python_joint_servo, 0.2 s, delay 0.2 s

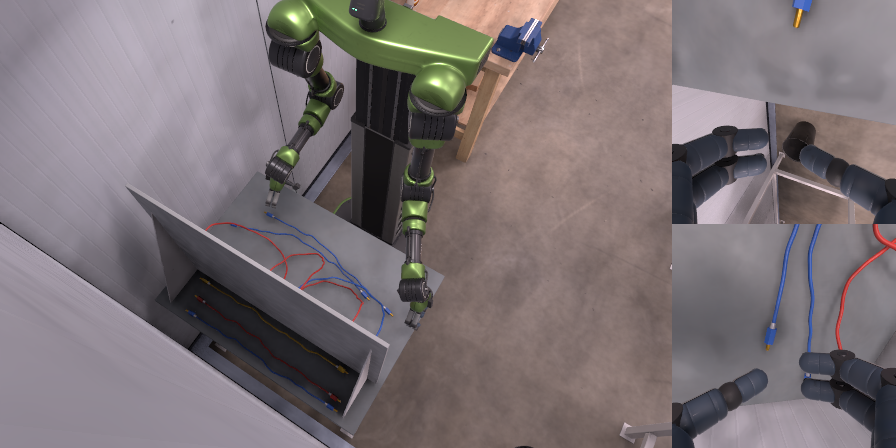R joints -4 -30 120 -17 -107 -15, 293 -253 963, 39 -9 -92, 87 37 33, 24, tips 0 -21 130, 12 20 131, -12 20 130. L joints 28 -5 94 -21 -100 -28, 400 439 923, 36 22 -91, -93 9 -34, 24, tips 0 21 129, 12 -20 131, -12 -20 131. Torso joints 828. Base. Camera 900 476 2692, -34 -25 -91, -54 84 -3
right.servo_j([-0.070, -0.522, 2.101, -0.305, -1.864, -0.265])
right.gripper.move(0.024)
right.move_thumb(0.000, -0.021, 0.130)
right.move_index(0.012, 0.020, 0.131)
right.move_middle(-0.012, 0.020, 0.130)
left.servo_j([0.487, -0.087, 1.644, -0.369, -1.742, -0.481])
left.gripper.move(0.024)
left.move_thumb(0.000, 0.021, 0.129)
left.move_index(0.012, -0.020, 0.131)
left.move_middle(-0.012, -0.020, 0.131)
torso.move(0.828)
base.move(0.000, 0.000, 0.000)

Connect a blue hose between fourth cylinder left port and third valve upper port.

right.servo_j([-0.061, -0.382, 1.861, -0.273, -1.942, -0.074])
right.gripper.move(0.025)
right.move_thumb(0.000, -0.022, 0.129)
right.move_index(0.012, 0.020, 0.130)
left.servo_j([0.323, -0.044, 1.487, -0.389, -1.801, -0.323])
left.move_index(0.012, -0.020, 0.130)
